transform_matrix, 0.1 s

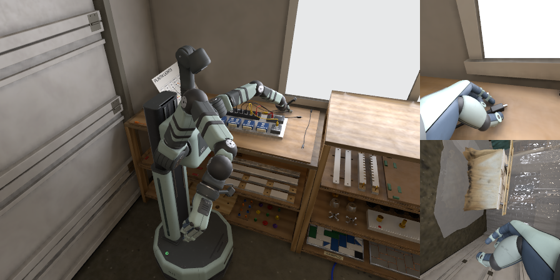R 353 -530 352, -55 -32 -77, 51 -86 0, 11, tips 13 22 104, 13 56 105, 6 37 62, -8 34 55. L 339 841 23, 51 45 -73, 67 -75 0, 11, tips 13 -23 104, 13 -56 106, 5 -36 63, -9 -34 55. Base. Camera 641 -902 996, -39 71 -58, 89 46 -3
right matrix: 0.664 0.506 -0.550 0.353 0.389 -0.862 -0.324 -0.530 -0.638 0.001 -0.770 0.352; gripper: 0.011; thumb: 0.013 0.022 0.104; index: 0.013 0.056 0.105; middle: 0.006 0.037 0.062; ring: -0.008 0.034 0.055
left matrix: 0.546 0.666 0.508 0.339 0.491 -0.746 0.451 0.841 0.679 0.003 -0.734 0.023; gripper: 0.011; thumb: 0.013 -0.023 0.104; index: 0.013 -0.056 0.106; middle: 0.005 -0.036 0.063; ring: -0.009 -0.034 0.055
base: 0.000 0.000 0.000

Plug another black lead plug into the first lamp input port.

right matrix: 0.664 0.506 -0.550 0.354 0.390 -0.863 -0.323 -0.530 -0.638 0.000 -0.770 0.352
left matrix: 0.546 0.665 0.509 0.340 0.491 -0.747 0.449 0.840 0.679 0.004 -0.735 0.022; thumb: 0.013 -0.023 0.105; index: 0.013 -0.054 0.106; middle: 0.005 -0.037 0.063
